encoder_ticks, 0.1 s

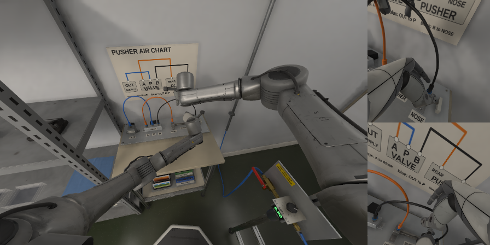R joints 92 27 -96 83 47 -52 92, 779 82 234, 13 12 -99, 98 15 14, 24, tips 14 23 134, 16 79 136, 7 47 80, -11 43 71. L joints 41 1 -44 61 -26 -59 137, 804 -41 79, 62 -48 -62, -61 -79 0, 20, tips 14 -25 134, 16 -76 135, 7 -47 76, -11 -43 71. Torso joints 817. Base. Head 3 44. Camera 140 4 669, 71 4 -70, 5 -100 0
3089,2354,960,2996,2586,1456,3090,24,14,23,134,16,79,136,7,47,80,-11,43,71,2516,2057,1547,2747,1749,1381,3602,20,14,-25,134,16,-76,135,7,-47,76,-11,-43,71,817,0,0,2048,2083,2549

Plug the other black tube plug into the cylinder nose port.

3093,2357,962,3000,2591,1453,3087,24,14,23,134,16,78,136,7,47,80,-11,44,71,2513,2060,1548,2752,1749,1380,3600,19,14,-25,134,16,-76,135,7,-47,77,-11,-44,71,817,0,0,2048,2083,2549
